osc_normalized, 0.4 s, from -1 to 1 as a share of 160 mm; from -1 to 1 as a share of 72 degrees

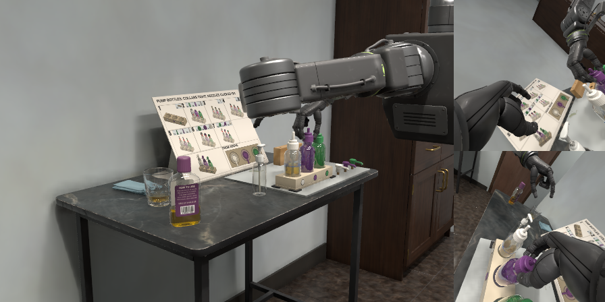R 441 -68 151, -1 8 -100, 50 86 6, 29, tips 12 17 105, 20 58 106, 5 59 106, -8 34 54, -18 34 48. L 474 140 222, 48 -43 -77, -57 52 -64, 25, tips 6 -21 104, 17 -79 105, 5 -37 53, -9 -36 47, -18 -35 42. Base. Camera -310 1153 397, 65 -73 -20, -75 -66 -1

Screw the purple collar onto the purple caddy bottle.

[0.011, 0.051, -0.001, -0.037, 0.002, 0.004, 0.66, 0.000, 0.000, 0.000, 0.000, 0.000, 0.000, 0.000, 0.000, 0.000, 0.000, 0.000, 0.000, 0.000, 0.000, 0.000, 0.001, 0.002, -0.001, 0.000, 0.000, 0.000, 0.39, 0.000, 0.000, 0.000, 0.000, 0.000, 0.000, 0.000, 0.000, 0.000, 0.000, 0.000, 0.000, 0.000, 0.000, 0.000, 0.000, 0.000, 0.000]
